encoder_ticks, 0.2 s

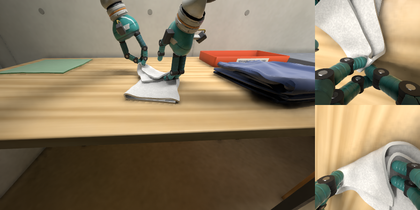R joints 98 51 -75 104 -129 60 58, 603 -25 50, 54 28 -79, -70 -37 -61, 65, tips 0 -42 146, 12 41 146, -12 40 147. L joints 97 36 -54 52 89 -80 -57, 668 66 54, 5 -38 -92, 2 93 -38, 0, tips 0 4 145, 12 -8 147, -12 7 142. Torso joints 405. Base. Head 0 32. Camera 188 0 154, 85 0 -53, 0 -100 0
3157,2623,1191,3234,584,2734,2708,65,0,-42,146,12,41,146,-12,40,147,3155,2455,1438,2641,3055,1132,1396,0,0,4,145,12,-8,147,-12,7,142,405,0,0,2048,2049,2413

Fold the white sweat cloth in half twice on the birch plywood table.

3162,2612,1190,3214,591,2735,2696,65,0,-42,146,12,41,146,-12,40,147,3155,2456,1438,2641,3055,1132,1395,0,0,-24,125,12,18,133,-12,19,134,405,0,0,2048,2049,2413
